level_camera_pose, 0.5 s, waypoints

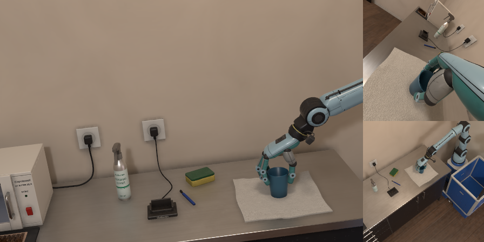R 239 855 1578, 0 100 -1, -99 0 13, 56, tips 18 17 148, 25 89 149, 5 93 149, -15 86 144, -33 87 130. Camera 921, -4 36 93, 99 10 0
R560714644500600499401500513056t500500500i500500500m500500500r500500500l500500500

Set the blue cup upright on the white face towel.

R560707645500600499401500513062t500496500i500504500m500504500r500504500l500503500
